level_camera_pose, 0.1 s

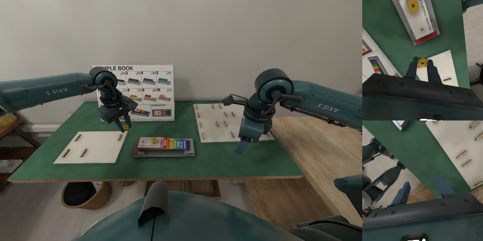R 204 338 251, 0 100 0, 46 0 89, 66. L -234 366 351, 0 100 0, -58 0 -81, 24. Base. Camera 1365, 0 68 73, 100 0 0
R551584313500600500546500589066 L442592338500600500442500419024 B500500500

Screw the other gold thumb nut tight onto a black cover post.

R551584313500600500547500589066 L446592336500600500455500411000
